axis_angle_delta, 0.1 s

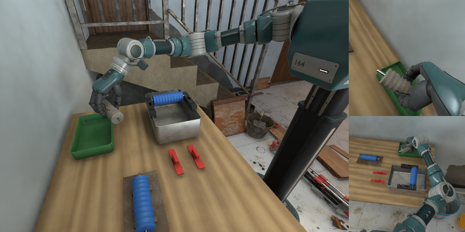R 731 -175 120, 12 4 -99, 88 45 12, 38, tips 15 21 124, 24 74 125, 6 74 125, -10 42 56, -22 42 51. Camera 646 364 432, -23 -79 -57, -96 29 -1

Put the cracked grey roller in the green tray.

position: 4.6 -0.4 -1.6; rotation: 0.07 -0.13 -0.99 9.6; gripper: 2.3; thumb: 0.2 2.2 -0.5; index: -0.1 -1.2 -0.2; middle: 0.0 -1.1 -0.3; ring: 0.0 -0.1 0.1; little: 0.1 0.0 0.0
